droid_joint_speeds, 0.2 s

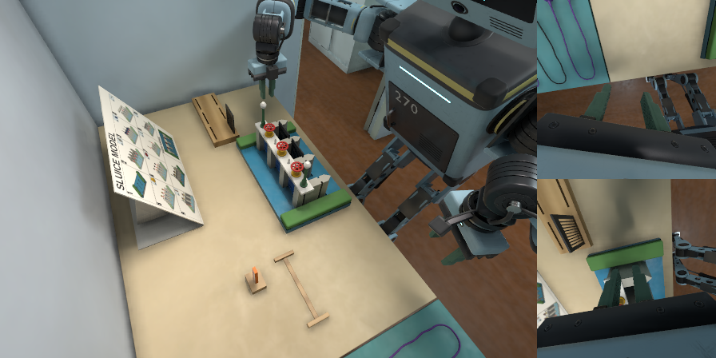R joints 119 67 -86 117 -85 96 -39, 435 -330 192, 0 1 -100, -100 1 0, 20. L joints 118 74 -76 130 102 -103 -145, 362 328 232, -1 0 -100, -39 -92 1, 48. Torso joints 421. Base. Camera 789 382 757, -28 -54 -79, -90 44 1

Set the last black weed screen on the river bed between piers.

[-0.07, -0.10, 0.03, -0.79, -0.11, 0.03, -0.70, 0.82, 0.00, 0.00, 0.00, 0.00, 0.00, 0.00, 0.00, 0.56, 0.000, 0.000, 0.000, 0.00]
